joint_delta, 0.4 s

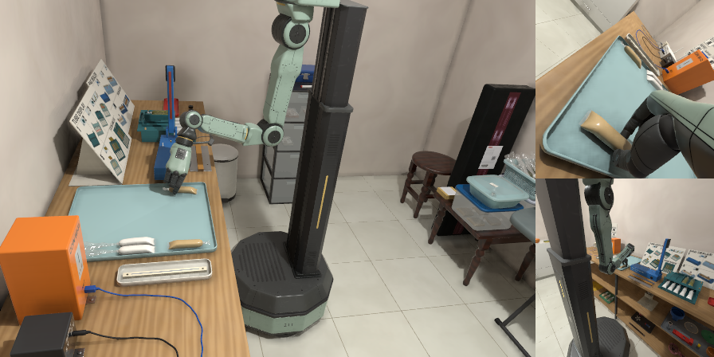R joints -13 1 109 26 -84 -69, 505 184 25, 23 -10 -97, 18 98 -6, 8, tips 20 37 148, 21 75 150, 8 52 85, -13 48 76. Torso joints 672. Base. Camera 475 1508 836, -21 -84 -50, -98 18 9

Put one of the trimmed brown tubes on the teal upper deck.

R498502505495490504492t502519494i503480493m500500495r500501496
